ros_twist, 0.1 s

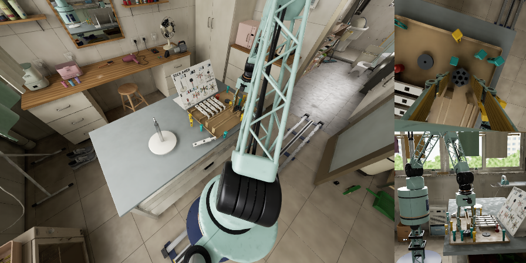R 489 -653 898, 0 0 -100, -99 -15 0, 72. Base. Camera 39 163 1643, 48 -38 -79, -62 -78 0

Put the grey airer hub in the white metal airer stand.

twist: {linear: {x: 0.001, y: -0.003, z: -0.052}, angular: {x: 0.00, y: 0.00, z: 0.00}}
gripper: {position: 0.072}
cmd_vel: {linear: {x: 0.000, y: 0.000}, angular: {z: 0.00}}
